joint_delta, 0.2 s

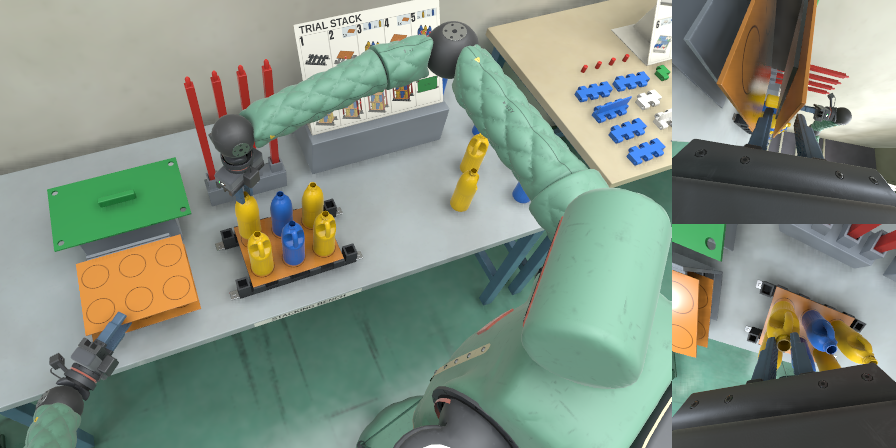R joints 95 25 -100 97 -87 82 63, 775 26 972, 0 0 -100, 16 -99 0, 19. L joints 85 67 -123 90 29 56 132, 764 407 862, 34 -94 0, 0 0 100, 30. Torso joints 671. Base. Camera 149 414 1997, 34 -40 -85, -71 -70 4

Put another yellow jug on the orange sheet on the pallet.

R486499493499485488502481 B500500500
